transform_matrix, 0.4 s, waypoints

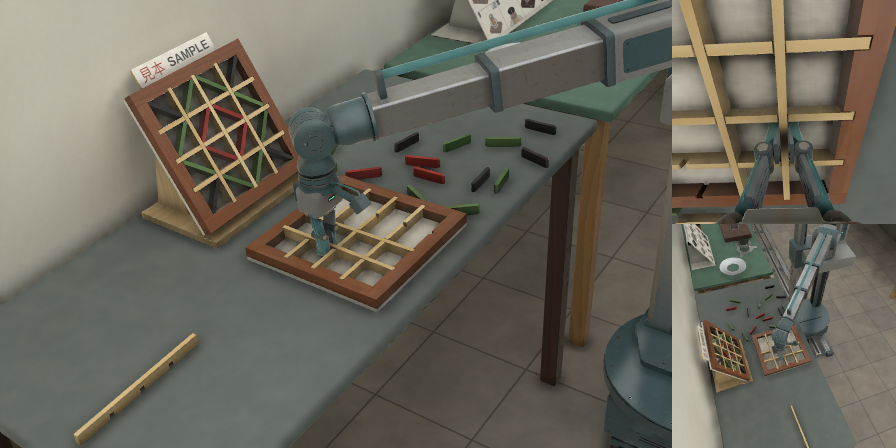R 659 -529 24, 0 2 -100, 100 1 0, 7. Camera 1592 310 910, -63 -54 -56, -61 79 -9
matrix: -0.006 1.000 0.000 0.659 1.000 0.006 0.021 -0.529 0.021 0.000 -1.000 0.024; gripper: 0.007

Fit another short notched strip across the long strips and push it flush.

matrix: -0.006 1.000 0.001 0.661 1.000 0.006 0.004 -0.529 0.004 0.001 -1.000 0.014; gripper: 0.000
